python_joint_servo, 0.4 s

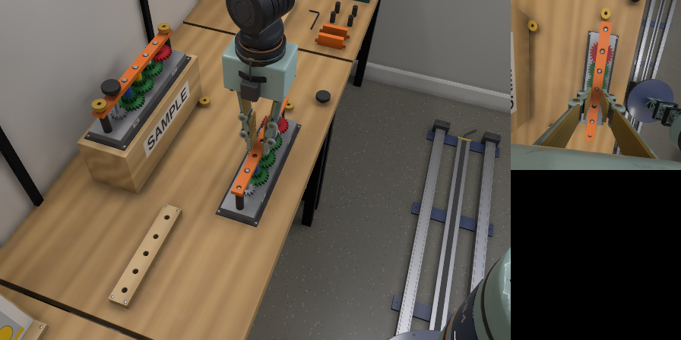R joints 20 36 124 0 20 70, 617 -209 107, 0 0 -100, -100 0 0, 24. Torso joints 155. Camera 379 448 878, 22 -58 -78, -94 -35 0
arm.servo_j([0.341, 0.630, 2.160, -0.003, 0.354, 1.230])
arm.gripper.move(0.024)
torso.move(0.155)

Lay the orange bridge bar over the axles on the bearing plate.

arm.servo_j([0.342, 0.646, 2.166, -0.005, 0.330, 1.231])
arm.gripper.move(0.000)
